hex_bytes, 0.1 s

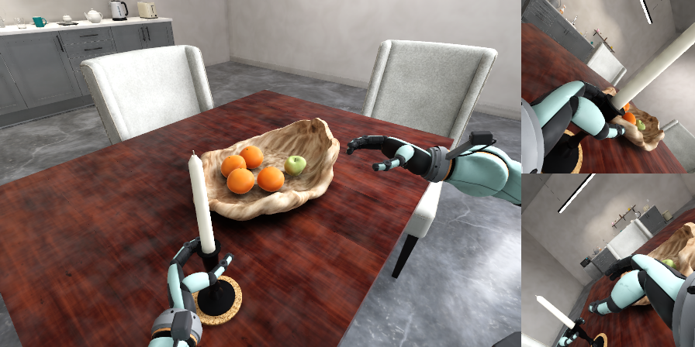R 187 246 417, -92 0 -38, -38 -4 92, 55, tips 13 5 105, 18 73 105, 3 73 105. L -76 367 305, 65 -2 76, 76 -3 -65, 40, tips 12 -11 104, 16 -67 104, 3 -61 105. Camera 496, 0 56 83, 100 0 0

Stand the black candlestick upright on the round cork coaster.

80080080080080080050480080080080080080080080080081A8027088008008003CF8008008008008008008007E9802
